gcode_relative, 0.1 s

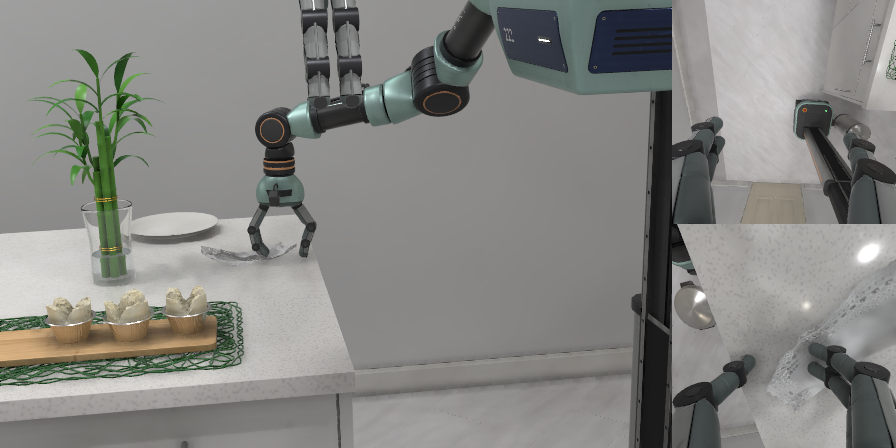R 408 -606 928, 2 0 -100, 99 -16 2, 58, tips 0 -40 146, 12 35 147, -12 34 147. L 411 361 1343, 0 0 -100, 0 -100 0, 126, tips 0 75 145, 12 -74 147, -12 -74 147. Camera 485 1097 1415, -10 -96 -25, -99 12 -4

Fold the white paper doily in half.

T1 G91 G1 X-0.3 Y-0.1 Z2.5 A0.0 B0.0 C0.0 S56.0
T1 M100 (thumb) 0.0 2.0 -0.5
